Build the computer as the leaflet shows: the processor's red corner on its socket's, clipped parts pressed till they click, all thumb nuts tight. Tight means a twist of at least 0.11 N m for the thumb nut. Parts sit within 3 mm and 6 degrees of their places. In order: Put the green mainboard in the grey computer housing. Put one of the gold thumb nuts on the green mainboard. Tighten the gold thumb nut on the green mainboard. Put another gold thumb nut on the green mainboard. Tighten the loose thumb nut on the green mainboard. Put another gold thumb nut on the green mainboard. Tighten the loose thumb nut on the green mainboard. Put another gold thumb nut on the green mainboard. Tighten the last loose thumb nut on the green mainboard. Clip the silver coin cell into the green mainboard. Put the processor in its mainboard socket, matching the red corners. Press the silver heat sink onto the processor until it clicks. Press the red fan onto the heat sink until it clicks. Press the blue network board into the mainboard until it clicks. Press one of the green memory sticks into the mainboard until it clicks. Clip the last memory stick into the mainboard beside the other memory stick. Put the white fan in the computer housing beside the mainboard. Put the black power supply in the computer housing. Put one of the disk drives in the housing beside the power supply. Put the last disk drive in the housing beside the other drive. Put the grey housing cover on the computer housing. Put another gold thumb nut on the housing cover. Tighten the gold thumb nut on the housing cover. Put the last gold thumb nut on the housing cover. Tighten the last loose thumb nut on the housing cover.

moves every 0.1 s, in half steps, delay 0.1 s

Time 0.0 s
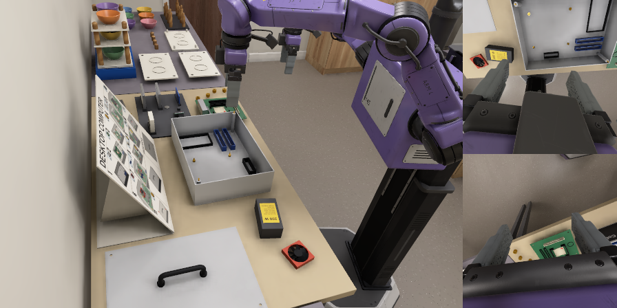C539 R561634554500600500504500400094e624607602 L507608444500600500496500600094e586550416

hold
R500494500 L500494500
R500482500e500482500 L500482500e500482500
R500464500e500464500 L500464500e500464500
R500446500e500448500 L500446500e500448500
R502432499e497440500 L502434499e500444500
R502434499e497440500 L502434499e500444500
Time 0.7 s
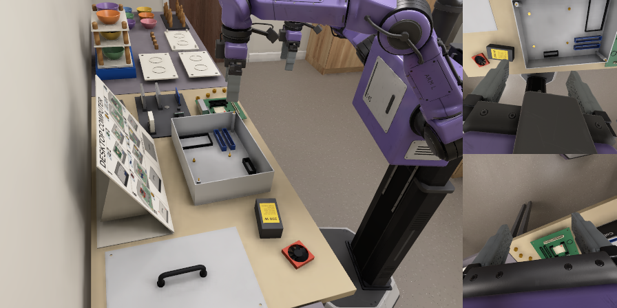C539 R560628554500600500504500400094e623600602 L507602444500600500496500600094e586544416

R500440500e498442501 L500440500e500444500
R500444500e500444500 L500442500e500444500
R500448500e502446499 L500448500e500444500
R500460500e503452500 L500460500e500448500
hold
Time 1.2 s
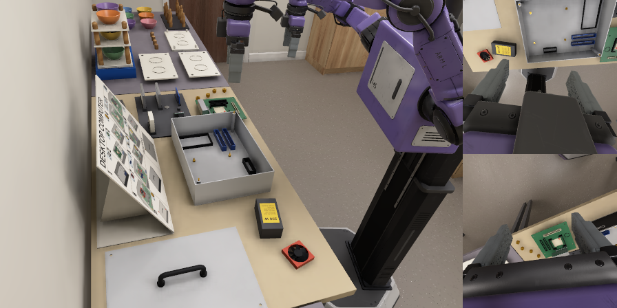C539 R561616554500600500504500400094e623589602 L507589444500600500496500600094e586532416

hold
hold
hold
hold
hold
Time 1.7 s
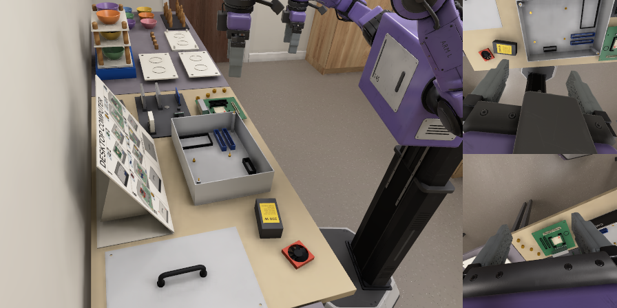C539 R560614554500600500504500400094e624587602 L507588444500600500496500600094e586530416

hold
B506500497
B519500490
B535499482
B548499474
B557499471
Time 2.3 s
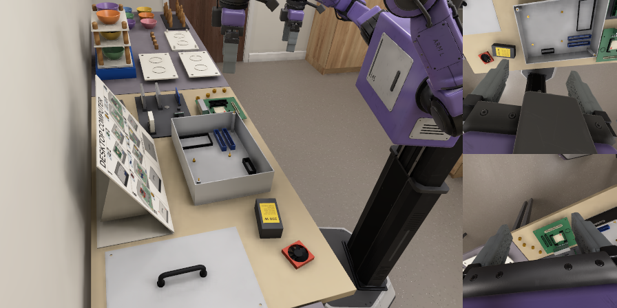C539 R556614556499600500501500400094e618587602 L498587448499600500499500600094e571530418

R494502502 B560498469
B559498468
B552499472
B541499481
B526500487
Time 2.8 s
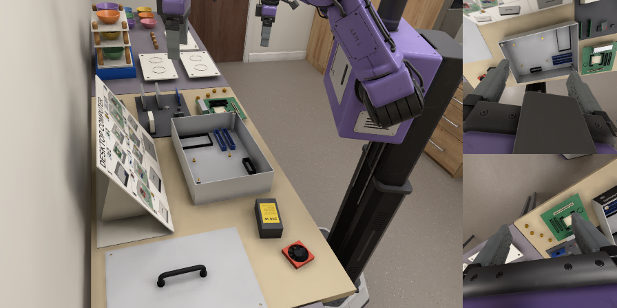C539 R535614566500600500490500400094e604587605 L466588464500600500510500600094e539530426

R505498496
hold
hold
hold
hold
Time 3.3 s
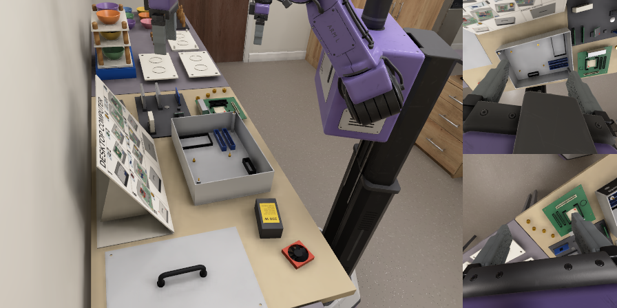C539 R533614567499600500489500401094e602587605 L463587467500600500511500599094e536530427

hold
L497502500
hold
hold
hold
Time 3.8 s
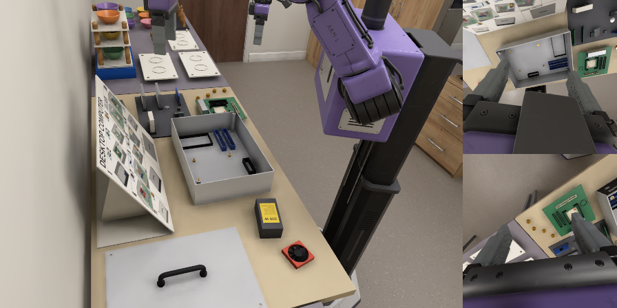C539 R533614568500600500489500401094e602587605 L462588467500600500511500599094e536530427

hold
R481506491500498500500 L510508483
R464510481500496500500 L526516461
R435518465500490500500 L546528430
R413524455500486500500 L561538407500502500460
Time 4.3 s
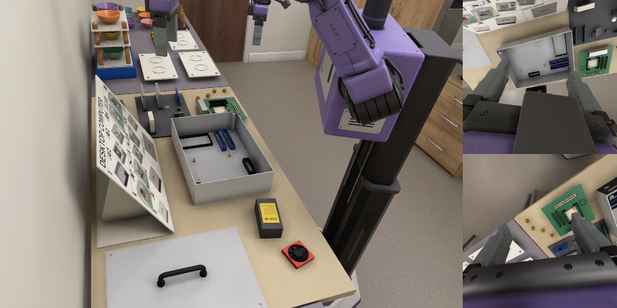C539 R529615566500600500490500400094e598583606 L465589464500600500511500599094e540527424

R396530445500480500500 L570546392500502500460
R386532442501478502500 L575550386500502500460
R383536441500476503500 L576550383500502500479
R386540442500476503500 L577550385
R397548446498476504500e395478460 L573546393499504498500
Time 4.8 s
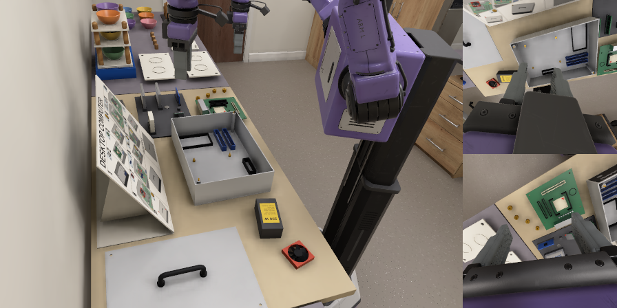C539 R508622555501600501504501400094e575568601 L479599442499600500512500599040e554517409

R410552454498478504500 L567542402e546490420
R422560460498478504500 L564538407e525518361
R433570465500480503500 L561538411500502497500e507560298
R439580467498480501500 L560540409e498612259
R449590470500482500500 L558542403499502498500e501660260
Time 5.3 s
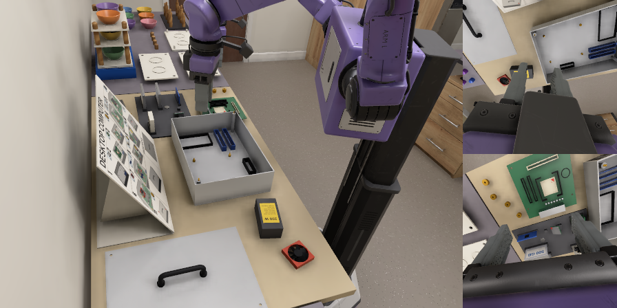C539 R491633547501600500519500402094e558569593 L493607423500600500514500599040e560523378

R457598474500484503500 L559542401498502501500e511704280
R467602482500486503500 L560540402e521740314
R477602489500490503500 L561542404e532772356
R485600493 L561544404497500500500
R492586496498496501500 L562552398497502500500e559784455
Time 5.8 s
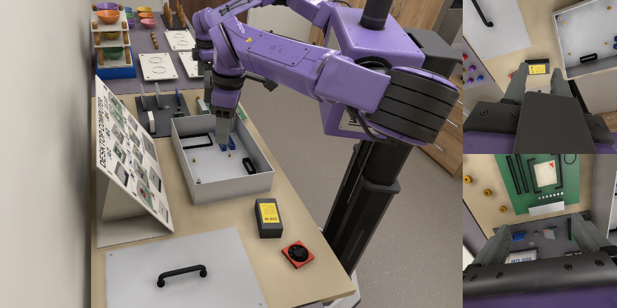C539 R484653542501600500529500404094e549576588 L506616403500600501516499599040e565572341

R494568499 L563562393e586740492
R497542500 L567572387e618680513
R500520503501500502500 L568582389e636624525
L563592400e638590533
L554598414496500498500e624572541
